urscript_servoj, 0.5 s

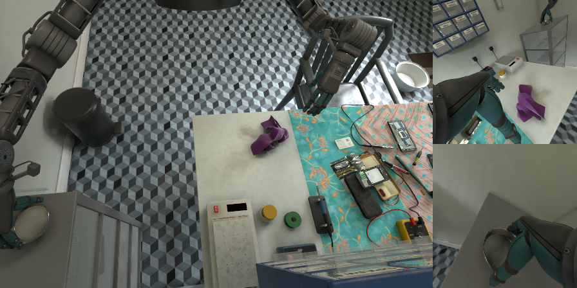R joints 65 37 -37 46 43 -63 12, 748 -494 176, 1 1 -100, 97 -26 1, 96, tips 15 -10 123, 21 107 123, 4 100 126, -12 102 121. L joints -7 41 26 127 70 -87 -6, 421 352 195, 0 -20 -98, -91 41 -8, 96, tips 15 12 123, 21 -106 124, 4 -106 125, -13 -107 122. Torso joints 297. Base. Camera 861 -62 859, -40 10 -91, 10 99 7
servoj([1.1318, 0.6517, -0.6404, 0.8005, 0.7466, -1.0993, 0.2032]) # right
rq_move(0) # right
set_thumb([0.015, -0.010, 0.123]) # right
set_index([0.021, 0.107, 0.123]) # right
set_middle([0.004, 0.100, 0.126]) # right
set_ring([-0.012, 0.102, 0.121]) # right
servoj([-0.1295, 0.7177, 0.4555, 2.2216, 1.2305, -1.5103, -0.1116]) # left
rq_move(0) # left
set_thumb([0.015, 0.012, 0.123]) # left
set_index([0.021, -0.106, 0.124]) # left
set_middle([0.004, -0.106, 0.125]) # left
set_ring([-0.013, -0.107, 0.122]) # left
set_torso([0.297])
set_base([0.000, 0.000, 0.0000])

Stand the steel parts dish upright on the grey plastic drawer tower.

servoj([1.1048, 0.6412, -0.6396, 0.7828, 0.7403, -1.0587, 0.2029]) # right
rq_move(34) # right
set_thumb([0.016, 0.015, 0.126]) # right
set_index([0.019, 0.084, 0.128]) # right
set_middle([0.004, 0.099, 0.126]) # right
set_ring([-0.012, 0.101, 0.121]) # right
